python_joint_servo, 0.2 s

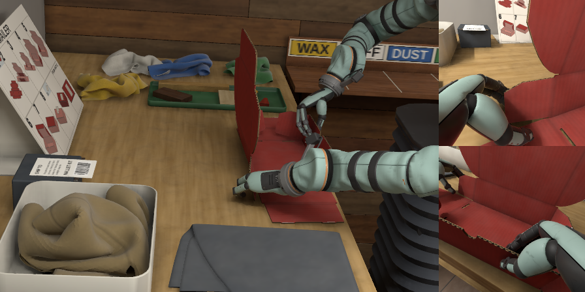R joints 32 56 -57 132 40 -64 105, 363 -87 50, -10 49 -87, 99 10 -5, 0, tips 12 35 104, 18 44 105, 4 46 105. L joints 39 61 -61 100 44 -18 93, 504 168 23, 4 -74 -67, -99 -10 5, 44, tips 13 -11 105, 18 -68 105, 3 -68 105. Torso joints 260. Base. Camera 615 1386 645, -2 -92 -40, -100 -1 7
right.servo_j([0.561, 0.982, -1.003, 2.302, 0.696, -1.122, 1.838])
right.gripper.move(0.000)
right.move_thumb(0.012, 0.035, 0.104)
right.move_index(0.018, 0.044, 0.105)
right.move_middle(0.004, 0.046, 0.105)
left.servo_j([0.677, 1.062, -1.059, 1.740, 0.773, -0.306, 1.627])
left.gripper.move(0.044)
left.move_thumb(0.013, -0.011, 0.105)
left.move_index(0.018, -0.068, 0.105)
left.move_middle(0.003, -0.068, 0.105)
torso.move(0.260)
base.move(0.000, 0.000, 0.000)

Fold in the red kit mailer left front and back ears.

right.servo_j([0.564, 0.983, -1.004, 2.302, 0.700, -1.119, 1.833])
right.move_thumb(0.017, 0.064, 0.088)
right.move_index(0.016, 0.028, 0.097)
right.move_middle(0.004, 0.036, 0.100)
left.servo_j([0.662, 1.062, -1.043, 1.750, 0.763, -0.318, 1.635])
left.gripper.move(0.045)
left.move_middle(0.004, -0.067, 0.105)
